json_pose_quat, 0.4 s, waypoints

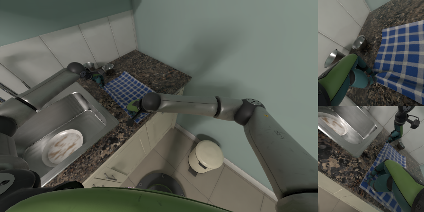R 409 179 21, 1 2 -100, 46 89 2, 0, tips 15 48 123, 17 61 126, 7 45 63, -11 43 56, -22 42 51. L 617 468 17, 1 0 -100, -99 -17 -1, 0, tips 16 -36 125, 17 -50 125, 6 -45 63, -10 -43 56, -22 -42 51. Camera 123 11 533, 59 9 -80, 15 -99 0
{"right": {"position": [0.409, 0.179, 0.021], "rotation": [0.004, 0.237, 0.971, 0.010], "gripper": 0.000, "thumb": [0.015, 0.048, 0.123], "index": [0.017, 0.061, 0.126], "middle": [0.007, 0.045, 0.063], "ring": [-0.011, 0.043, 0.056], "little": [-0.022, 0.042, 0.051]}, "left": {"position": [0.617, 0.468, 0.017], "rotation": [0.005, -0.765, 0.645, -0.004], "gripper": 0.000, "thumb": [0.016, -0.036, 0.125], "index": [0.017, -0.050, 0.125], "middle": [0.006, -0.045, 0.063], "ring": [-0.010, -0.043, 0.056], "little": [-0.022, -0.042, 0.051]}}

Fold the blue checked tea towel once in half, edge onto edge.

{"right": {"position": [0.409, 0.178, 0.020], "rotation": [0.003, 0.236, 0.972, 0.007], "thumb": [0.015, 0.034, 0.124], "index": [0.015, 0.062, 0.125], "middle": [0.007, 0.045, 0.069], "ring": [-0.011, 0.042, 0.060], "little": [-0.021, 0.041, 0.054]}, "left": {"position": [0.618, 0.469, 0.016], "rotation": [0.007, -0.765, 0.644, -0.004], "thumb": [0.015, -0.032, 0.123], "index": [0.016, -0.060, 0.125], "middle": [0.006, -0.045, 0.069], "ring": [-0.010, -0.041, 0.062], "little": [-0.021, -0.040, 0.057]}}
